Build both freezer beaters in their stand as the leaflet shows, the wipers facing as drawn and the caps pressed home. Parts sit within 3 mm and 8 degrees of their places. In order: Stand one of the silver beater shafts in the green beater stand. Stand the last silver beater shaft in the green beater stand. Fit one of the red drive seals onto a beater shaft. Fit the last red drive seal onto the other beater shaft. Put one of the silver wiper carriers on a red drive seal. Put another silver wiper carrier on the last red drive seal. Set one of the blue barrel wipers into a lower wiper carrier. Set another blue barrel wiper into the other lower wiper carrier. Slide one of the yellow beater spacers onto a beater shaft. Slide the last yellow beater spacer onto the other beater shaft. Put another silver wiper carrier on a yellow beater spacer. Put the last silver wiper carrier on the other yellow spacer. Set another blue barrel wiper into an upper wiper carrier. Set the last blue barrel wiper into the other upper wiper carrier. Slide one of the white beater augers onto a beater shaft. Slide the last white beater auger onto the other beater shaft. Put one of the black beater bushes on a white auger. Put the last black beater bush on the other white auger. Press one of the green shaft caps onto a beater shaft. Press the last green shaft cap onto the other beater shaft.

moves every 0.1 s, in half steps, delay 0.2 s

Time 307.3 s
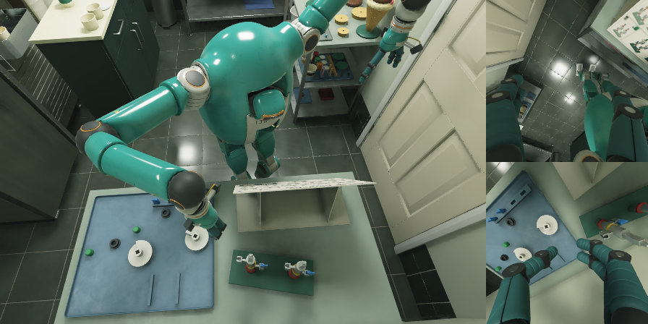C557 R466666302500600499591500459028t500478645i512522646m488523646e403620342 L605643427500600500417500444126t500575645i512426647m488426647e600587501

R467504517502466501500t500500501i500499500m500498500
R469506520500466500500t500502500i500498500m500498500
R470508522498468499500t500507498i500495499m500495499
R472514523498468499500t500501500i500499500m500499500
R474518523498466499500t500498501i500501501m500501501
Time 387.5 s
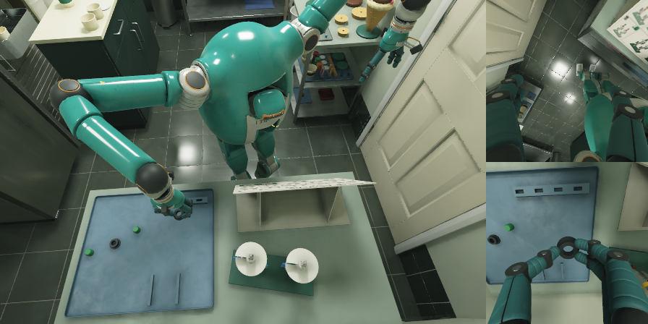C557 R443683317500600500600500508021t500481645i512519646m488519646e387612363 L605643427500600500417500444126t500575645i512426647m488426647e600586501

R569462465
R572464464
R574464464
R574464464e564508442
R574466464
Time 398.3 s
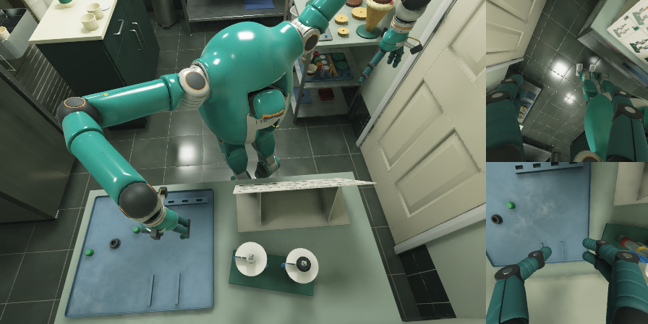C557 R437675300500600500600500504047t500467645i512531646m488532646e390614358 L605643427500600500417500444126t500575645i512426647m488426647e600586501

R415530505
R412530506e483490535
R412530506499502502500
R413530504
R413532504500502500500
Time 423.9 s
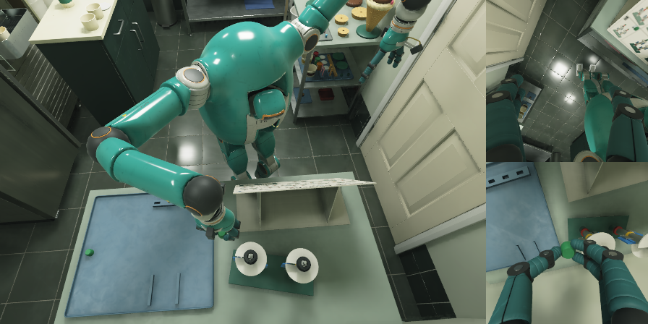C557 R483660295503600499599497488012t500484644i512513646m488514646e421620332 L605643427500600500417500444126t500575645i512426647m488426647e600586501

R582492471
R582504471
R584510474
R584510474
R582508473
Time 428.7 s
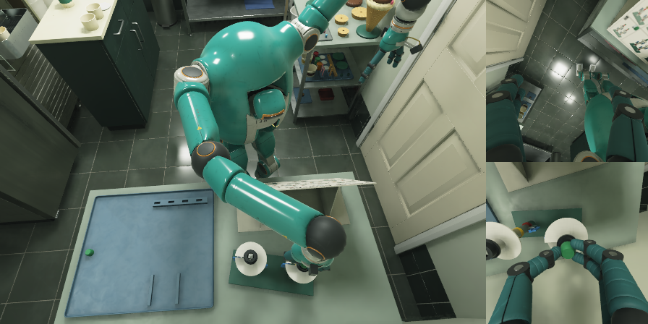C557 R532669280503600499599496488012t500484644i512513646m488514646e475625329 L605643427500600500417500444126t500575645i512426647m488426647e600586501

hold
hold
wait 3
R501504498
hold
R500506500
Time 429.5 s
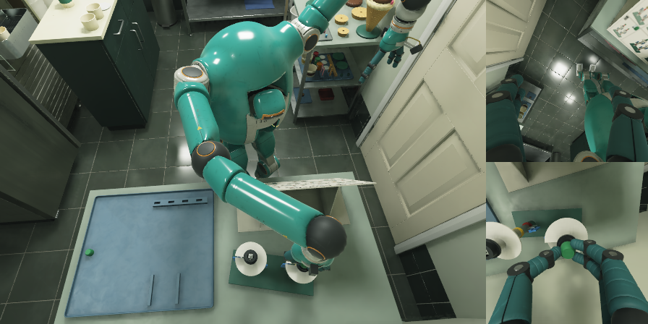C557 R532669280503600499599497488012t500484644i512513646m488514646e475625328 L605643427500600500417500444126t500575645i512426647m488426647e600586501

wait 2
R501508498
hold
R500510500
hold
R501512498
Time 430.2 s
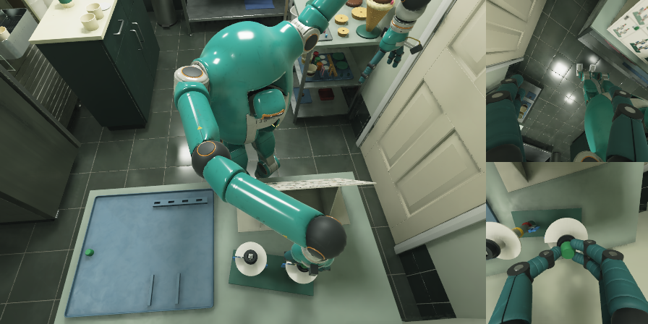C557 R532669280504600499599496488012t500484644i512513645m488514646e475625328 L605643427500600500417500444126t500575645i512426647m488426647e600586501

hold
R501514498
hold
R501502498500500500500 L501500498
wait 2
R498502499
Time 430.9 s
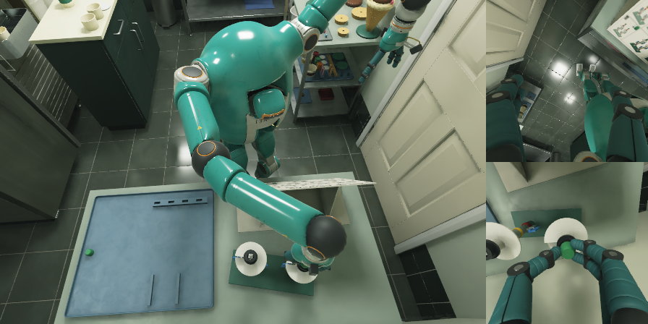C557 R532669280504600499599496488012t500484644i512513645m488514646e475625328 L605643427500600500417500444126t500575645i512426647m488426647e600587501

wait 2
Rt500521491i500484494m500481492
Rt500510497i500493498m500491497
Rt500499500i500501500m500501500
R500504500t500498500i500501500m500502500
Rt500497500i500503500m500502500
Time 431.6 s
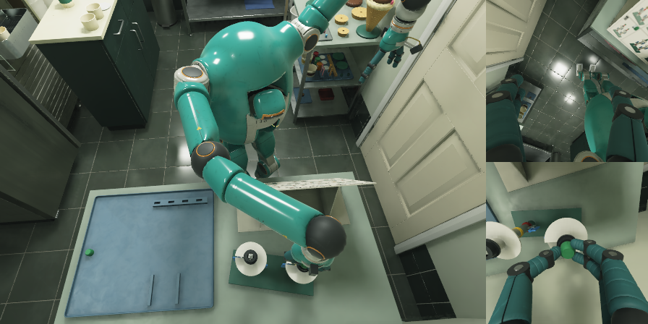C557 R532669280504600499599496488014t500483645i512514646m488515646e474625328 L605643427500600500417500444126t500575645i512426647m488426647e600587501

Rt500497500i500504500m500503500
Rt500492500i500511500m500509500
Rt500492500m500509500
Rt500495500
Rm500503500
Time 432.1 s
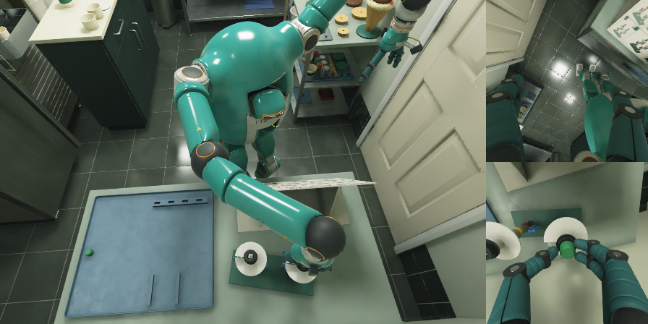C557 R532669279504600499599496488031t500475645i512522646m488523646e474625328 L605643427500600500417500444126t500575645i512426647m488426647e600587501

hold
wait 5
R500486500
R497468501501502503500
R491454510503506505500
R478454518502512507500
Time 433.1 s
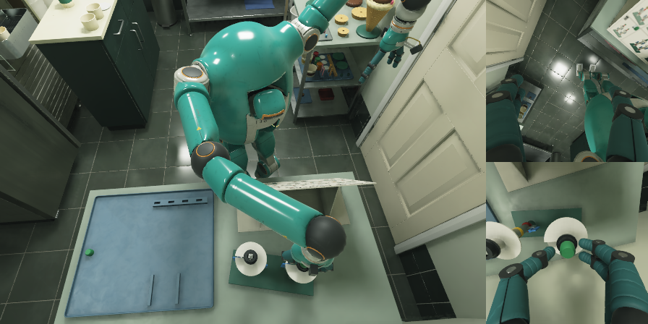C557 R532667279504600499599496488035t500473645i512526646m488526646e475623329 L605643427500600500417500444126t500575645i512426647m488426647e600587501

R449468524503516505500
R424488529501520503500
R411500529500522500500
R413500530503520499500e391500493
R417500533503520499500
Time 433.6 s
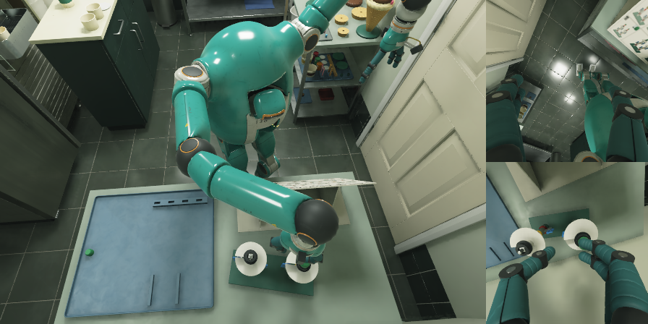C557 R519659285500600499597500474035t500473645i512526646m488526646e457621326 L605643427500600500417500444126t500575645i512426647m488426647e600587501

R418502533502522501500
R417502533502522501500
R415500530502520501500
R415504524502520501500
R414514515502520501500
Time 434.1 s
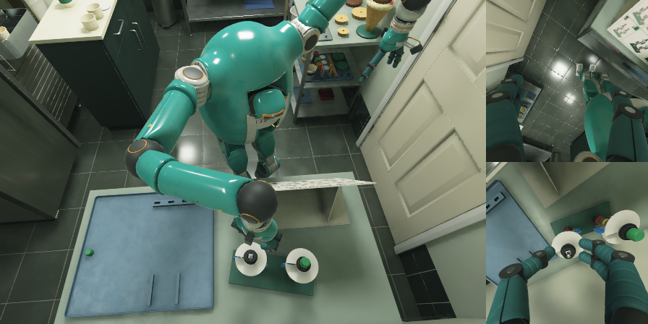C557 R496659294500600499589500455035t500473645i512526646m488526646e430621329 L605643427500600500417500444126t500575645i512426647m488426647e600586501

R414520507502520501500
R416526501502520501500
R416528499500520500500
R415528499500520500500
R415528499502518501500
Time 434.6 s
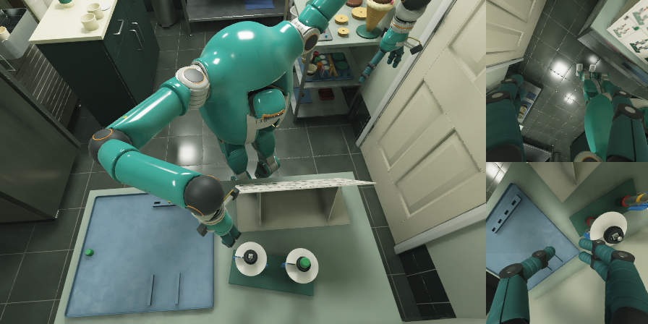C557 R472664297500600500579500439035t500473645i512526646m488526646e409620338 L605643427500600500417500444126t500575645i512426647m488426647e600586501

R416526499502518501500
R416526499500520500500
R416526499500520500500
R416526501500518500500
R416528501499518502500
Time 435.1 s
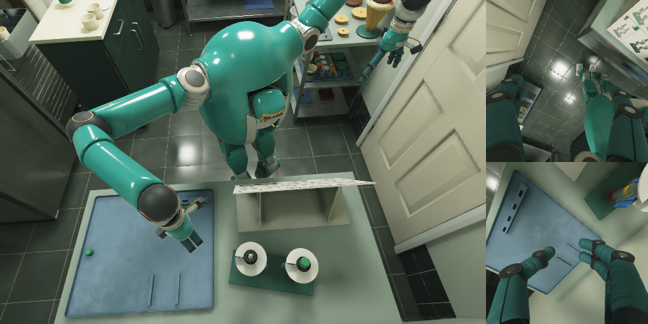C557 R449671297500600500567500425035t500473645i512526646m488526646e395617351 L605643427500600500417500444126t500575645i512426647m488426647e600586501

R414528501499520502500
R414524501500520500500
R414524501500518500500
R414524501500520500500
R414526501500520500500
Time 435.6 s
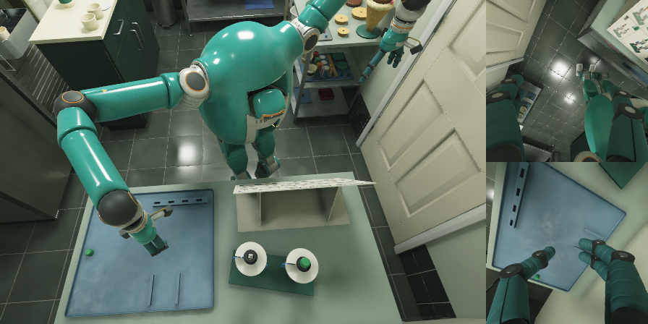C557 R426678297500600500552500415035t500473645i512526646m488526646e388612362 L605643427500600500417500444126t500575645i512426647m488426647e600586501

R414528501500518500500e487496523
R415526499499518502500
R416524499499520502500
R414526501500520500500
R415526499500520500500
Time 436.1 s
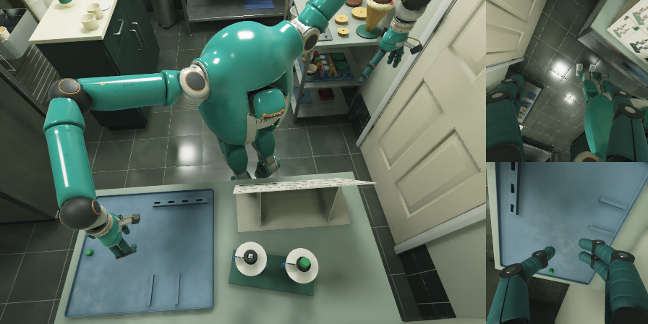C557 R402685297500600500536500407035t500473645i512526646m488526646e385610368 L605643427500600500417500444126t500575645i512426647m488426647e599586501

R415526499500520500500
R415528499499518502500
R414530501499518502500
R415532503500518500500
R422540503500514500500
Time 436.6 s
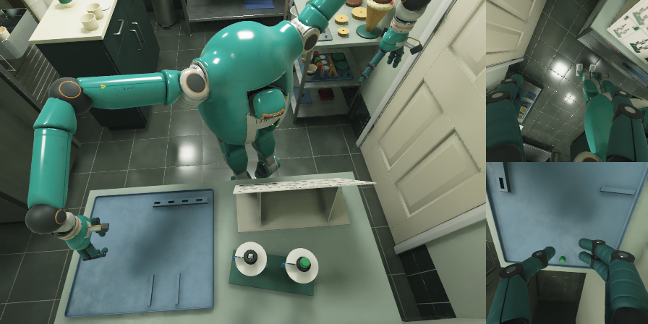C557 R378693297500600500518500402035t500473645i512526646m488526646e385612367 L605643427500600500417500444126t500575645i512426647m488426647e599586501

R430552501499510502500
R433556500499508502500
R437554501499506502500
R452558500499506502500
R471560499
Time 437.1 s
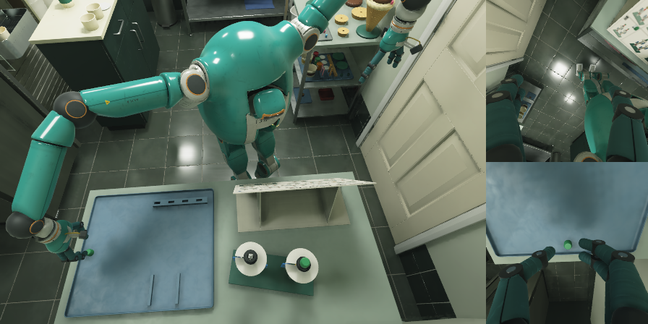C557 R358706297500600501506501400035t500473645i512526646m488526646e387620359 L605643427500600500417500444126t500575645i512426647m488426647e599586501

R487552500
R494538498
R498520499
hold
hold
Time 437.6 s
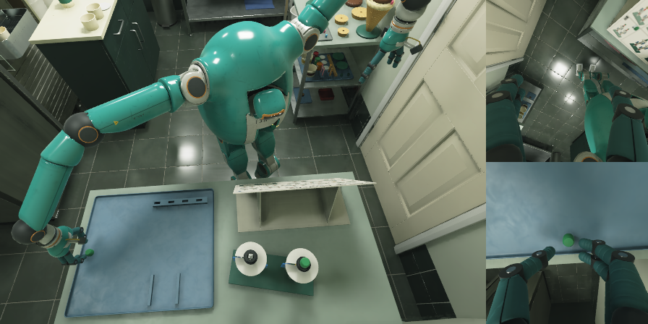C557 R352719297500600501504501400035t500473645i512526646m488526646e389628353 L605643427500600500417500444126t500575645i512426647m488426647e599586501

hold
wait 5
R501506498
R503514499
R503518499
R503520499
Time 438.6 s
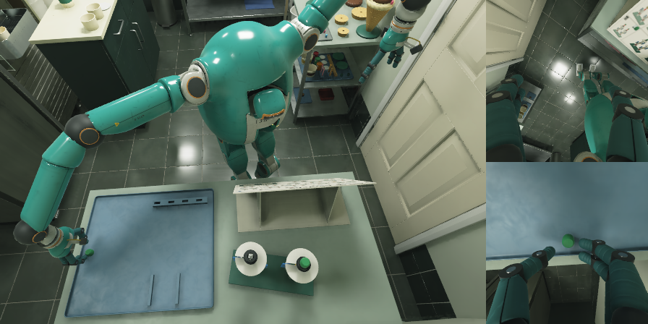C557 R352720297499600500504500400035t500473645i512526646m488526646e389629353 L605643427500600500417500444126t500575645i512426647m488426647e599586501

R503520499
R500520500
R500518500
R500516500
R500510500
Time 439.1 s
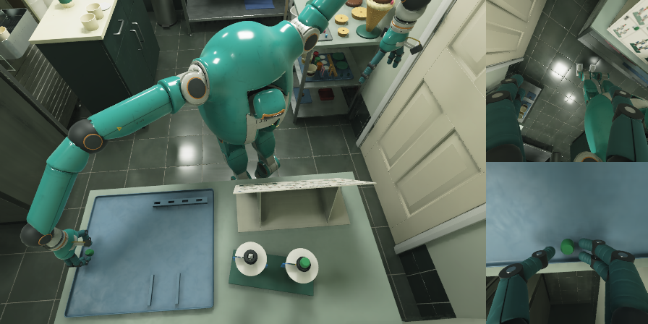C557 R352725297499600501504501400035t500473645i512526646m488526646e390632352 L605643427500600500417500444126t500575645i512426647m488426647e599586501

R500506500
hold
hold
Rt500503500i500497500m500496500
Rt500504500i500496500m500495500
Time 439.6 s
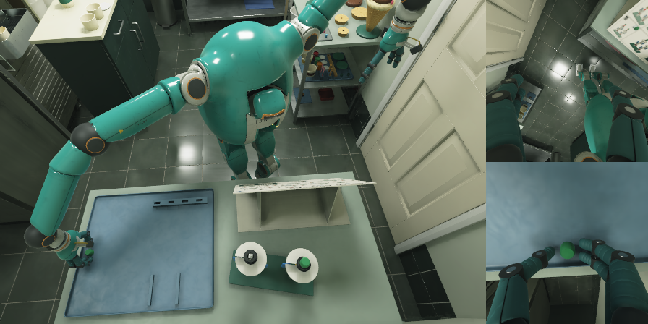C557 R353727297499600500504500400035t500473645i512526646m488526646e390634351 L605643427500600500417500444126t500575645i512426647m488426647e599586501

hold
Rt500504500i500496500m500495500
Rt500504500i500496500m500495500
hold
Rt500504500i500496500m500495500
Rt500504500m500495500
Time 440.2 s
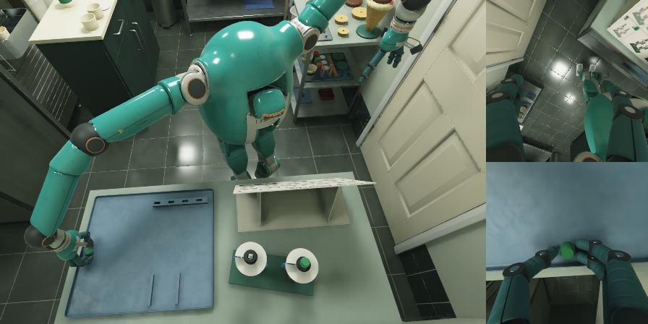C557 R353727297499600500504500400023t500479645i512520646m488518646e390634351 L605643427500600500417500444126t500575645i512426647m488426647e599586501

Rt500501500i500496500m500495500
Rt500498501i500496501m500501500
Rt500498500
Ri500496500
Rt500506498i500497498m500495498
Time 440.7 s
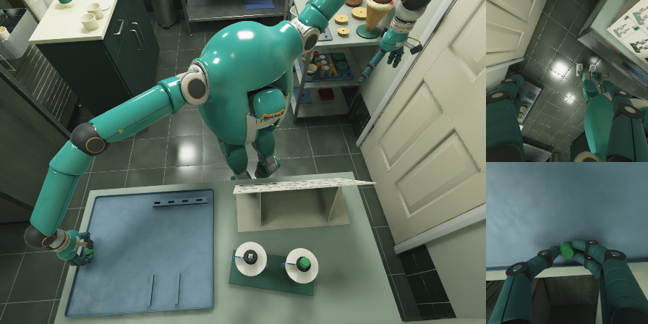C557 R353727297499600500504500400019t500480646i512515647m488516647e390634351 L605643427500600500417500444126t500575645i512426647m488426647e599586501

Rt500514495i500491496m500488496
hold
Rt500514495i500490496m500488496
Rt500516494i500489496m500486495
R500498500t500517493i500488495m500485494
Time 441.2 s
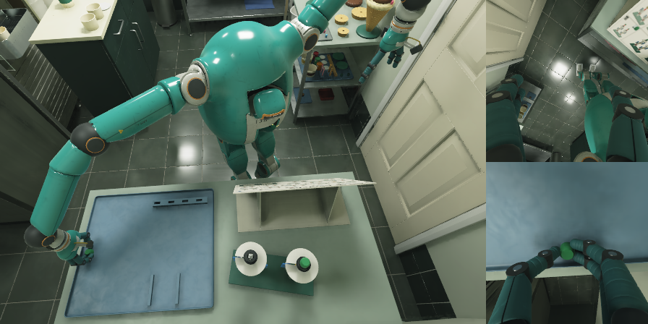C557 R353727297499600500504500400014t500482645i512513646m488515646e390634351 L605643427500600500417500444126t500575645i512426647m488426647e599586501

R498484499
R498468499t500517493m500484494
R500448500t500518492i500488495
R504436499
R530440499501502498500i500487495m500483494
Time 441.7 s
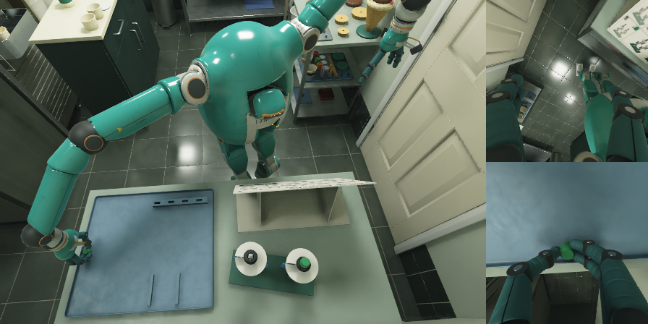C557 R352722297499600501504501400013t500483645i512512646m488515646e389629353 L605643427500600500417500444126t500575645i512426647m488426647e599586501

R559450497501506498500t500519492m500483493
R573454495500506500500t500519491
R575454494500506500500t500520491i500487494m500482492
R577454495500506500500
R577454495500506500500i500486494m500481492
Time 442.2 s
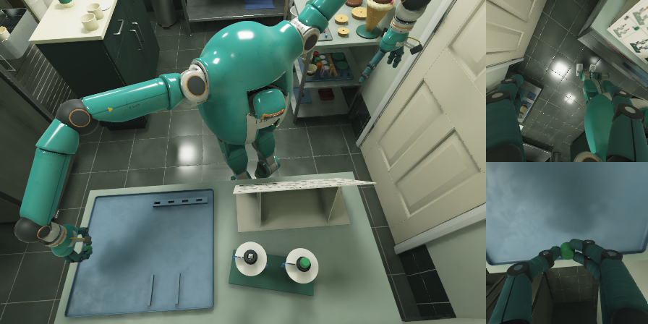C557 R365707296500600500501500400013t500483645i512512646m488515647e386617361 L605643427500600500417500444126t500575645i512426647m488426647e599586501

R576454496500506500500t500521490
R576454496500506500500i500486494m500480491
R576454496501506498500t500522490i500485494
R575454494501506498500t500522489
R576456492500506500500t500523489i500485493m500479490
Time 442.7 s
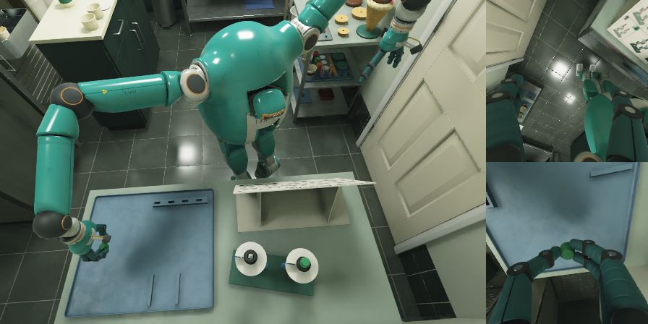C557 R386694295499600500495500400013t500483645i512511645m488515646e385611366 L605643427500600500417500444126t500575645i512426647m488426647e599586501

R578456491500506500500
R580454493i500484493m500478490
R579454495500504500500
R581458496500506500500
R581464494
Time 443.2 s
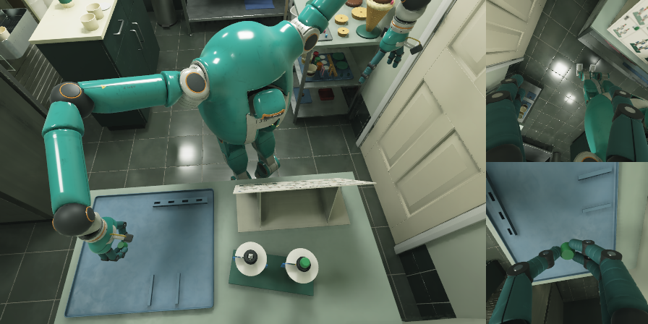C557 R407682293499600499490499400012t500483645i512511645m488515646e387612363 L605643427500600500417500444126t500575645i512426647m488426647e599586501

R580470493
R580474491
R584476493
R586476491
R587474489
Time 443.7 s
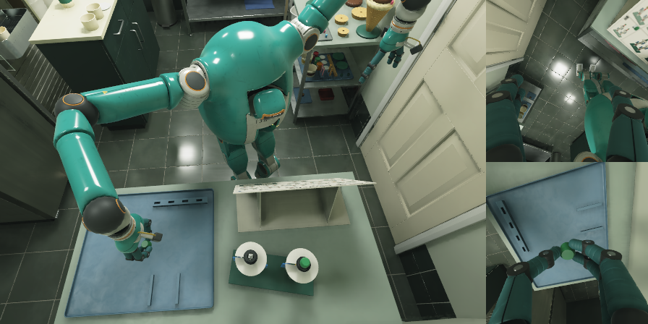C557 R430673291499600499488499401012t500483645i512511645m488515646e392616354 L605643427500600500417500444126t500575645i512426647m488426647e599586501

R587472489
R587472489e550510455
R587472489 Le503504499
R587472489
R585480489500500500500
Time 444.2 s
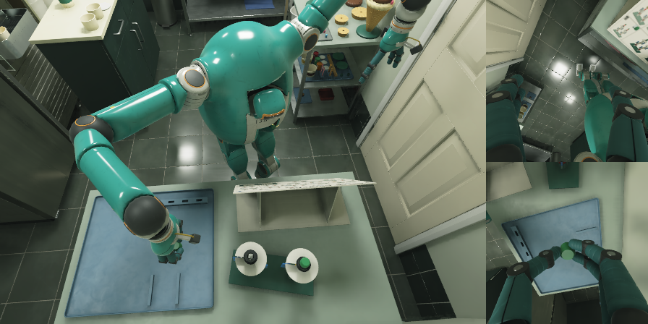C557 R454665288499600499488499401012t500483645i512511645m488515646e405620341 L605643427500600500417500444126t500575645i512426647m488426647e599586501

R585478489
R586492491i500486493m500478489
R588500492e570502469
R588500494
R580506493
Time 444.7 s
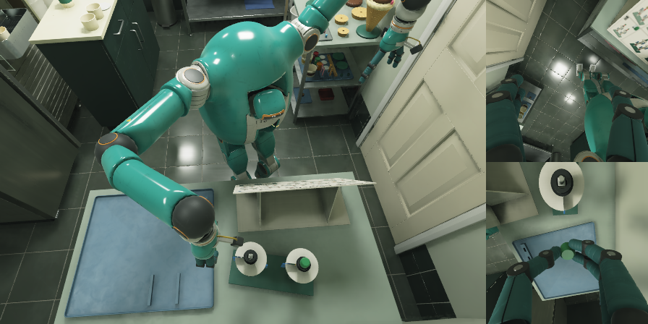C557 R478660286499600499488499401012t500483645i512511645m488515646e424622330 L605643427500600500417500444126t500575645i512426647m488426647e600587501

R569514494
R552518495
R535514494
R518508497
hold
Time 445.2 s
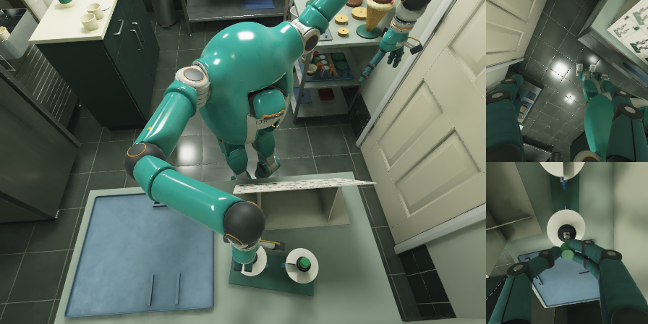C557 R496663284499600499488499401012t500483645i512511645m488514646e438624326 L605643427500600500417500444126t500575645i512426647m488426647e600587501

R500502500
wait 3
Rt500524488i500487494m500478489
hold
hold
R502500501499500502500
R504504501500500506500
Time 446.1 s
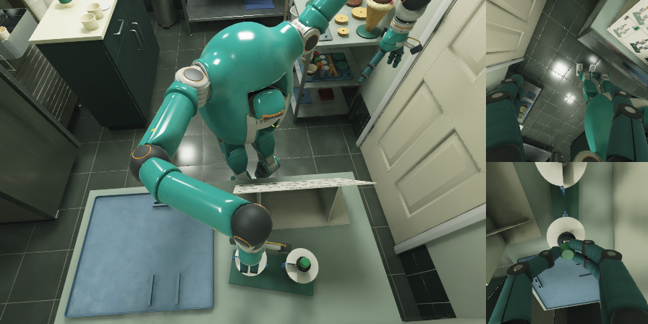C557 R498664284499600499488499401012t500483645i512511645m488515646e439624326 L605643427500600500417500444126t500575645i512426647m488426647e600587501

R504504501500500506500
R502502501501500504500
hold
R497504501
R497506501
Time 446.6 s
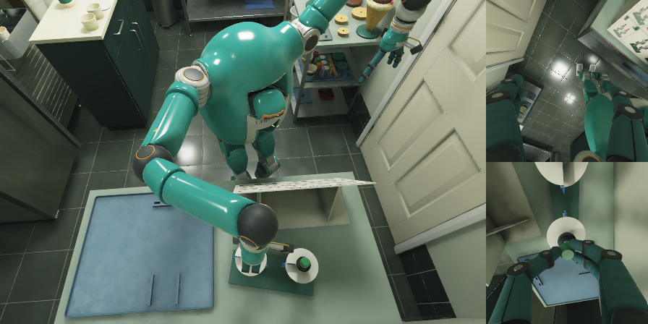C557 R498665284495600499488499401012t500483644i512511645m488515646e441624326 L605643427500600500417500444126t500575645i512426647m488426647e600587501

hold
R500502500
R500504500
R500504500
R501504498
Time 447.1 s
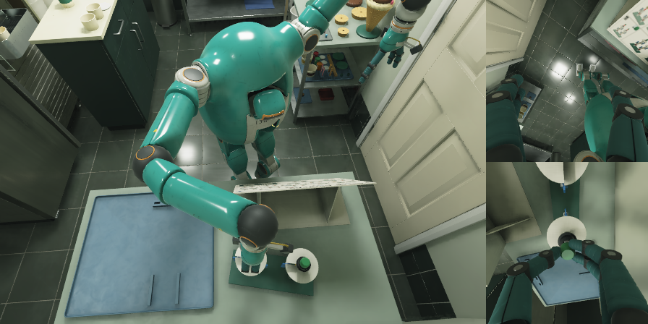C557 R498666284495600499488499401012t500483644i512511645m488515646e441625326 L605643427500600500417500444126t500575645i512426647m488426647e600587501

R502504501
hold
R500502500
R500504500i500487495m500477488
R500504500
